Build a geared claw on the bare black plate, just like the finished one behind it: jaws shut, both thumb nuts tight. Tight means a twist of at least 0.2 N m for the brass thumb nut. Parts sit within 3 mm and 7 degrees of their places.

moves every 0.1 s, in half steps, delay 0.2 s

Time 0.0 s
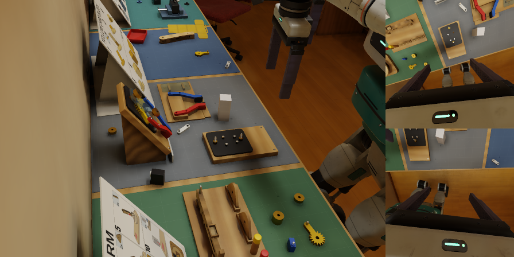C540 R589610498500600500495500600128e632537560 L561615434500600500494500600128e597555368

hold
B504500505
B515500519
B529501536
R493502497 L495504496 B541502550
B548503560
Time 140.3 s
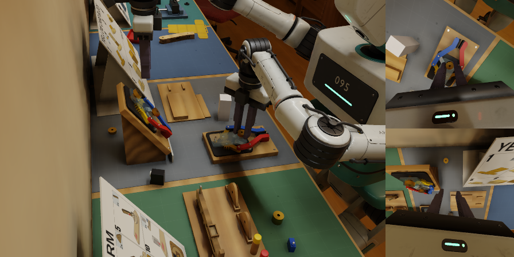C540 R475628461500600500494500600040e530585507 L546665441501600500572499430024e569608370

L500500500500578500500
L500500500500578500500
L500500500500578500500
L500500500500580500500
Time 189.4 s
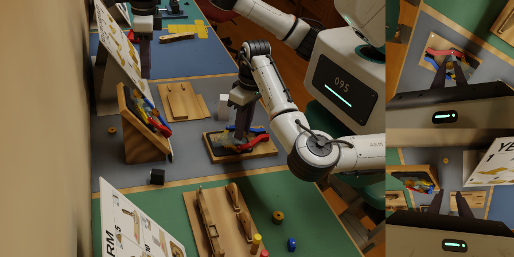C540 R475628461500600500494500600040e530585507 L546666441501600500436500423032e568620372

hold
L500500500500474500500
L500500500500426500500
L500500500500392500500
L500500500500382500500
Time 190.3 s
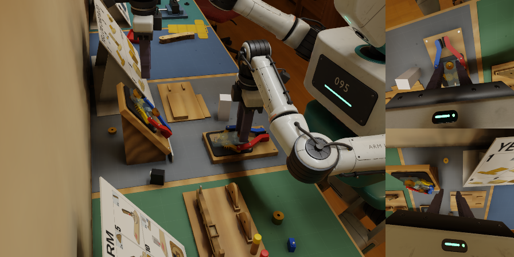C540 R475628461500600500494500600040e530585507 L546666441501600500523500403038e568622372

L499500498498382501500
L500500500500382500500
L500500500500382500500
L502500499499382498500
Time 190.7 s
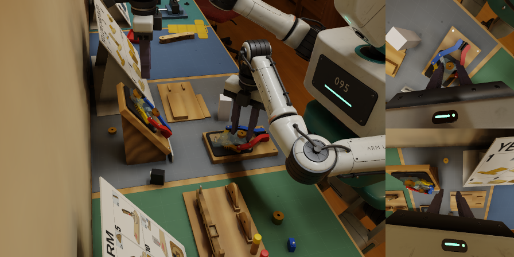C540 R475628461500600500494500600040e530585507 L546666441500600500590500457038e569624374

L500500500500382500500
L500500500500380500500
L500500500500408500500
L500502500500456500500
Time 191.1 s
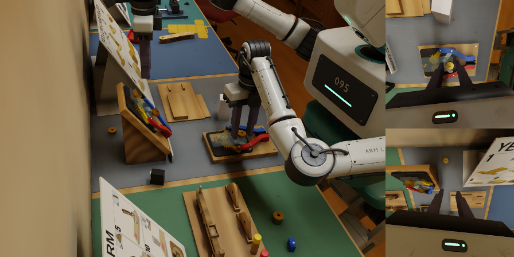C540 R475628461500600500494500600040e530585507 L546666441500600501590500544038e569627375

L500500500
hold
hold
hold
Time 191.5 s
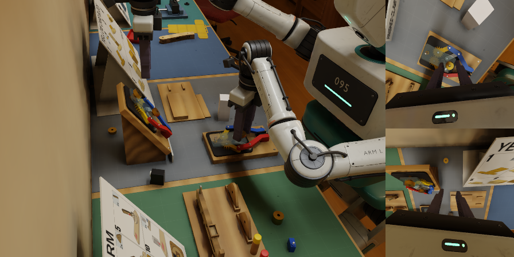C540 R475628461500600500494500600040e530585507 L546666441500600501564500577038e569629375

L500500500500500500496
hold
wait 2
L500500500500500500496
hold
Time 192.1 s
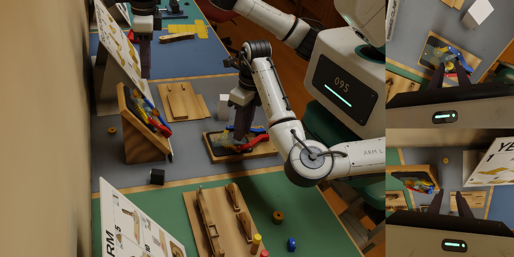C540 R475628461500600500494500600040e530585507 L546666441500600501564500577034e569629375

L500500500500500500496
hold
L500500500500500500496
hold
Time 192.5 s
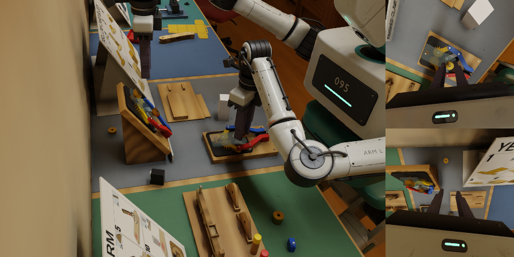C540 R475628461500600500494500600040e530585507 L546666441500600501564500577024e569629375

L500500500500500500496
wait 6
L500500500500508500500
L500500500500520500500
L500500500500530500500
L500500500500528500500
L500500500500518500500
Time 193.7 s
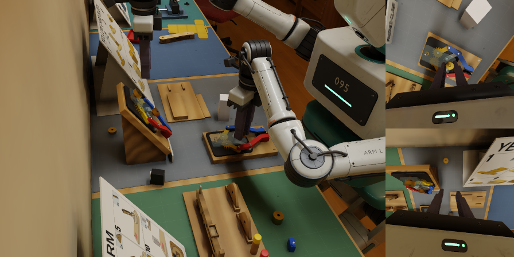C540 R475628461500600500494500600040e530585507 L546666441500600501569500573025e569629375

L500500500500514500506
L500500500500512500500
L500500500500512500500
L500500500500512500500
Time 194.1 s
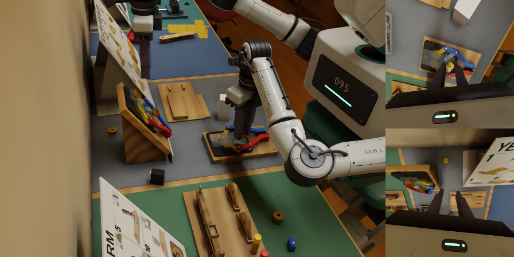C540 R475628461500600500494500600040e530585507 L546666441500600501579500561025e569628375

L500500500500510500500
L500500500500510500500
L500500500500512500500
L500500500500516500500
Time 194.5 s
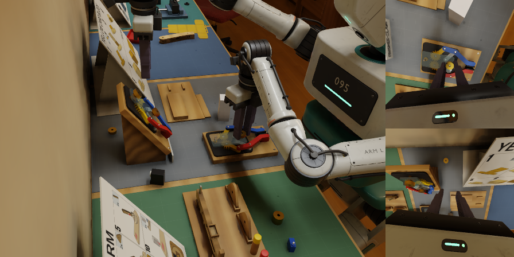C540 R475628461500600500494500600040e530585507 L546666441500600501583500555025e569628375

L500500500500524500500
L500500500500530500500
L500500500500530500500
L500500500500530500500
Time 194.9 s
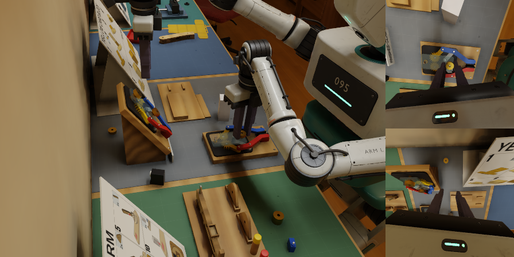C540 R475628461500600500494500600040e530585507 L546666441500600501590499544026e569627375

L500500500500532500500
L500500500500532500500
L500500500500530500500
L500500500500530500506
